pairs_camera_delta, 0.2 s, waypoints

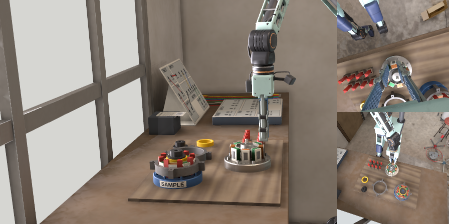R 293 64 1499, 5 98 21, -25 21 -95, 28. Base. Camera 495, -6 -98 -20

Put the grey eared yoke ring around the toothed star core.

position x=-33 y=-10 z=+14 rotation rx=+0.2 ry=+6.5 rz=+0.8 | base forward=+0 left=+0 turn_left=+0.0
